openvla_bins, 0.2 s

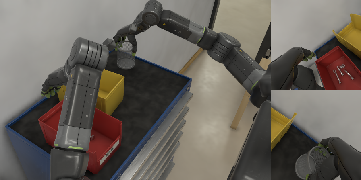R -42 -170 1119, -4 75 66, -84 -38 38, 70, tips 14 7 125, 21 90 126, 4 93 125, -13 90 122, -28 89 109. L -191 23 758, -4 75 66, 84 38 -39, 96, tips 15 12 123, 21 -106 124, 4 -106 125, -13 -107 122, -28 -104 102. Camera 770, 4 -75 -66

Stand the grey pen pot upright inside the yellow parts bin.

127 120 120 129 126 128 147 128 128 128 128 128 128 128 128 128 128 128 128 128 128 128 128 128 128 128 128 128 255 128 128 128 128 128 128 128 128 128 128 128 128 128 128 128
